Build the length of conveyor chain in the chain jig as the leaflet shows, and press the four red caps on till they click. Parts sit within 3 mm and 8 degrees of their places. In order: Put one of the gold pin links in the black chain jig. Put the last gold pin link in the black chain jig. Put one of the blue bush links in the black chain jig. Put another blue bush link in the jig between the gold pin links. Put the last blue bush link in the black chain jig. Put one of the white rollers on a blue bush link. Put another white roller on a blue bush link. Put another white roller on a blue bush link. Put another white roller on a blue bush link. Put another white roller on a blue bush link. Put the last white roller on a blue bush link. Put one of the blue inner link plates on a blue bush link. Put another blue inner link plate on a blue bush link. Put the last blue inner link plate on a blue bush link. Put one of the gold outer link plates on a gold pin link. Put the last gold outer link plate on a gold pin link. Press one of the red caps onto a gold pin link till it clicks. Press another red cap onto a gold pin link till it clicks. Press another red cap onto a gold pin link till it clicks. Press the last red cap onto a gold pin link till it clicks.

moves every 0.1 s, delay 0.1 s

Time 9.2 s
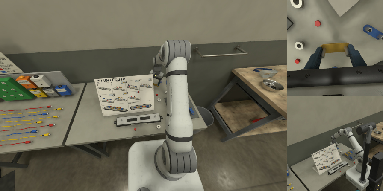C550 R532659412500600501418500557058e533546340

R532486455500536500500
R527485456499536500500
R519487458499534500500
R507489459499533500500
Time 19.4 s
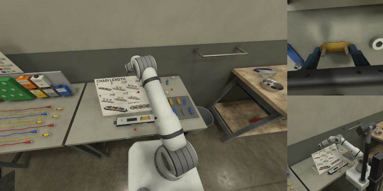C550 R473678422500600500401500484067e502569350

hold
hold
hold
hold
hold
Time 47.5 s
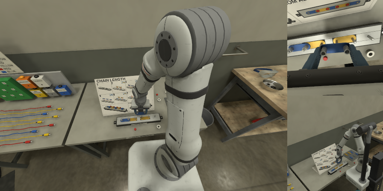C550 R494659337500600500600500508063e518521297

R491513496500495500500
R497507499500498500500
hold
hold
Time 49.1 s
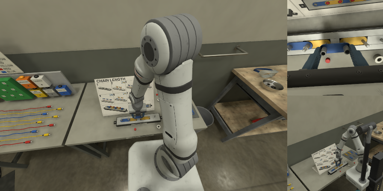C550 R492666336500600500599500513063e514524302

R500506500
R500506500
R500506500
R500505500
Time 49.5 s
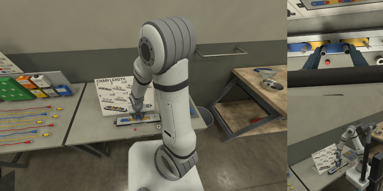C550 R492669336500600500599500513063e512525305

R500505499
R500506499
R500506500
R500506500
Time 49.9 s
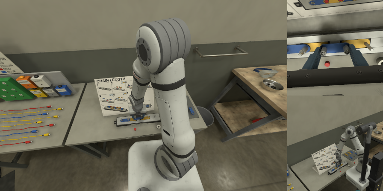C550 R492671336500600500599500513063e511527307

R500505500
R500504500
hold
hold
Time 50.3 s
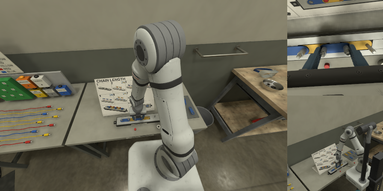C550 R492673336500600500599500513063e510528308

R500500500500500500510
R500500500500500500508
hold
hold
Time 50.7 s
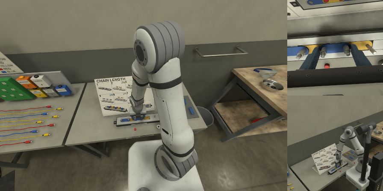C550 R492673336500600500599500513071e509528308

hold
hold
R500492500
R501483500
R502475501500499501500
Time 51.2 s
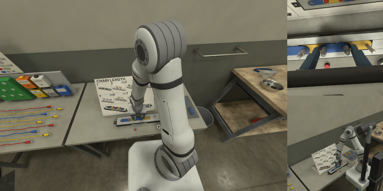C550 R492669336500600500599500513071e511526306

R506472503500497500509
R518476512500493500500
R533483521500487500500
R547491529499481500500
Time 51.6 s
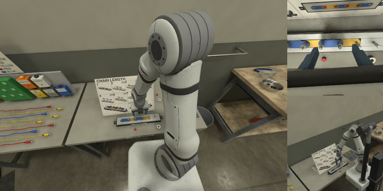C550 R499661341499600500597501523080e520522299

R554497534500475499500
R557501537500471499500
R557503538500469499500
R555504540500467499500
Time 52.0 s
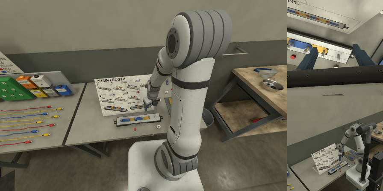C550 R523660357499600499578502562080e529523306

R550506542501467499500
R540508543501470499500
R530509545501473499500
R523508553500474499500
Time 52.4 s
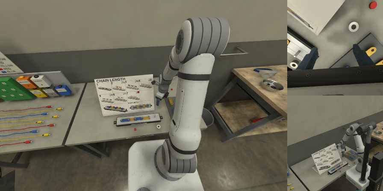C550 R537663372499600499550501586080e537529318

R520506560500474499500
R521503563500476499500
R521500563501481500500
R523498563501489500500
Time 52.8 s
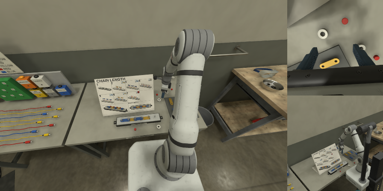C550 R547664401499600499517501598080e541540333

R523498563
R523498564
R523499563
R523501561
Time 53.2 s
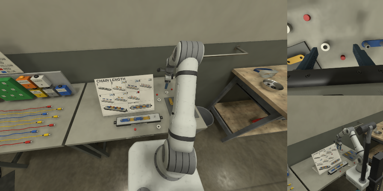C550 R555663423500600499516501599080e546555347

R522504557
R517508548
R513512536
R508513522
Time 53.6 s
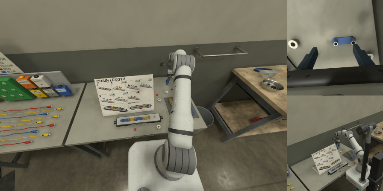C550 R563667444500600499516501599080e550575358

R504511511
R501506504
hold
hold
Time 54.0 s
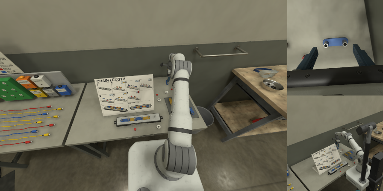C550 R564669446500600499516501599080e550580360

hold
R500500500
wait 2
R500503500
R500507500
R500513500
R500517500500500500491
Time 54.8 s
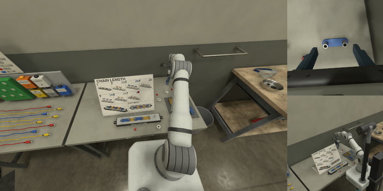C550 R564671446500600499516501599080e550581361

R500518500
R500515500
R500511499
R500506499
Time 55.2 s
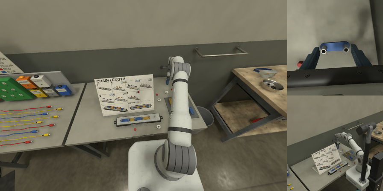C550 R564678446500600499516501599071e551585362

R500503500
hold
hold
R500499499500500500483
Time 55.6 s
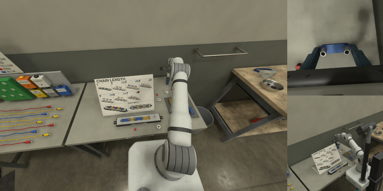C550 R564679446500600499516501599071e551585362

hold
hold
hold
hold
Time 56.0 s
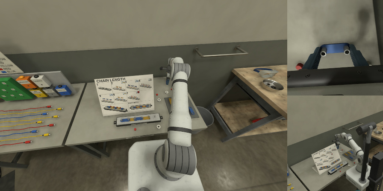C550 R564679446500600499516501599063e551585362

hold
R500492500
R500484500
R499478499501501499500
R497478495500503499500
R492479488500506500500
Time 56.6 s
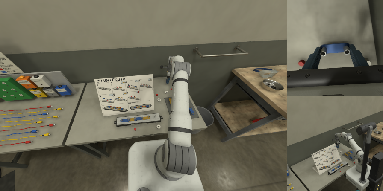C550 R563672446500600500518500598063e550580360

R486481479500509500500
R478481466500516500500
R471480455500523500500
R467480449500527500500
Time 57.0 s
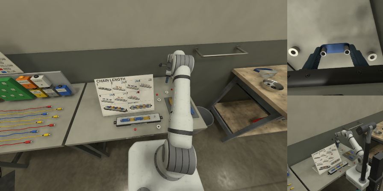C550 R557665436500600500534500594063e545562352

R467482448499527501500
R471486455499523501500
R476489464499517500500
R483492475499510500500
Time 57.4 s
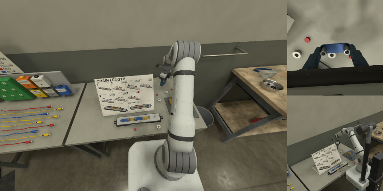C550 R543658415500600500566500575063e539546340

R490495484499505500500
R496498493
hold
hold
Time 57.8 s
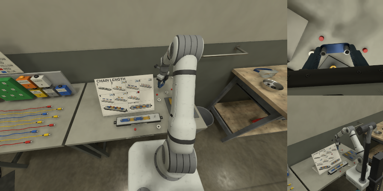C550 R541657410501600499569500572063e538543337

hold
hold
B493500500
B480500500
R500498497 B466500500
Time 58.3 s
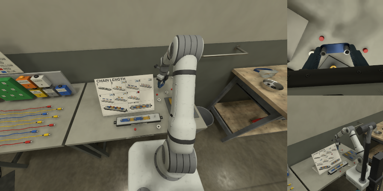C550 R541658410501600499569501572063e538543334

B456500499
B452500499
B453500499
B459500499
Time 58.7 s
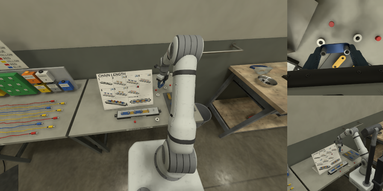C550 R540657411501600499569500572063e538543337

B470500499
B484500499
hold
hold
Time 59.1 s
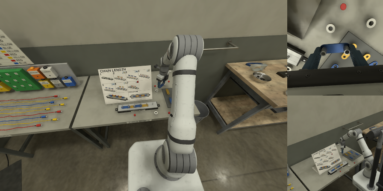C550 R540657411500600499569500572063e538543337

hold
hold
hold
hold
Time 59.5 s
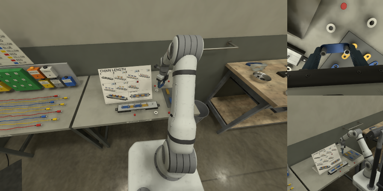C550 R541657410501600499569500572063e538543337

R498495497500501500500 B500500500
R496491493500503500500
R491490485501506500500
R485492477500509501500
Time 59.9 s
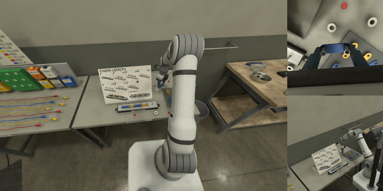C550 R539655408501600500572500569063e537540334

R478496466500514501500
R472500458500519500500
R469504452500525500500
R467506449499527500500
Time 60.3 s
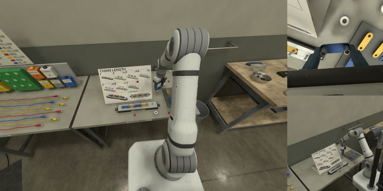C550 R528655392500600500588500548063e533533324

R469509451499525501500
R472510456500522501500
R477512465500517501500
R483513474499511500500
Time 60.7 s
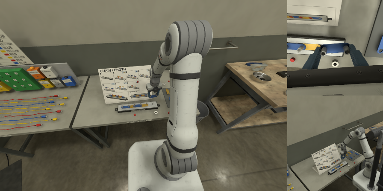C550 R517659374500600500598500519063e527528316

R490513484499507500500
R495510492
R498506497
hold
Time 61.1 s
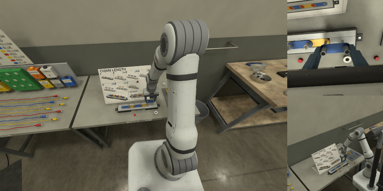C550 R514663369500600499599500512063e525529317

hold
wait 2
R500500500500501500500
R499501500
R499503500
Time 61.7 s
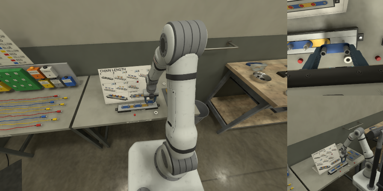C550 R514664369500600499599500512063e525529317

R499504500
R500505500
R500506500
R500506500
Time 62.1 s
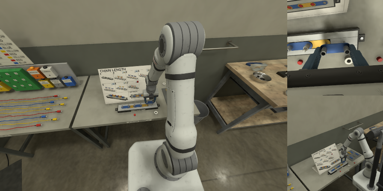C550 R514666369500600499599500512063e525530319

R500506500
R500505500
R500505500
R500506500
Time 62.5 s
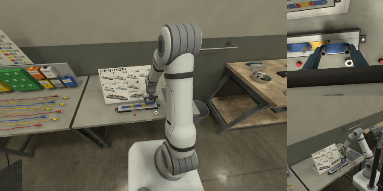C550 R514668369500600499599500512063e524531321

R500506500
R500506500
R500505500
R500506500
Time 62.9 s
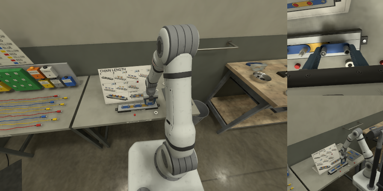C550 R514671369500600499599500512063e524533323

R500506500
R500506500
hold
R500501500
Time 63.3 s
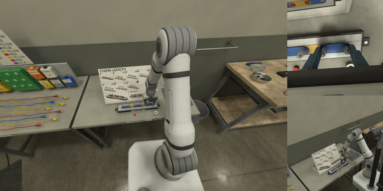C550 R514673369500600499599500512063e524534324

hold
hold
R500500500501500500510
R500500500501500500508
hold
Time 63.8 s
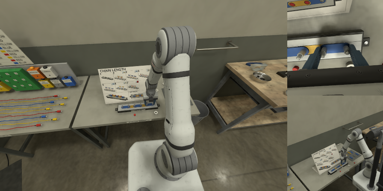C550 R514673369500600500599500511071e524534324

hold
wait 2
R500493499
R500485499500500501500
R500478500
